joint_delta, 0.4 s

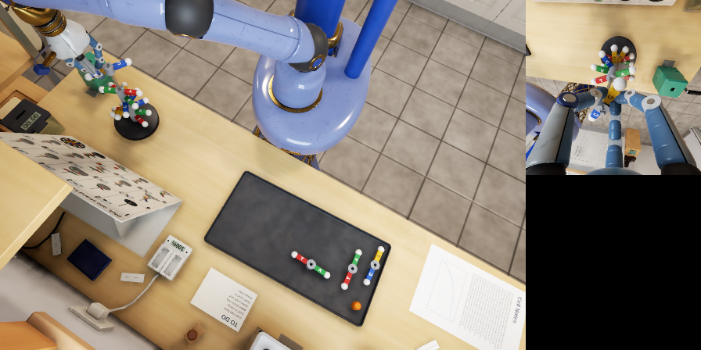R joints 43 50 -52 64 31 91 42, 240 -490 262, -11 17 -98, -65 -75 -5, 7, tips 0 -17 146, 6 7 143, -5 7 144. Torso joints 550. Base. Camera 677 28 961, -38 -5 -92, -28 96 6

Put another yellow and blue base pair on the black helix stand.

R496512508526506466495498t500522488i484486486m518486485 B500500500
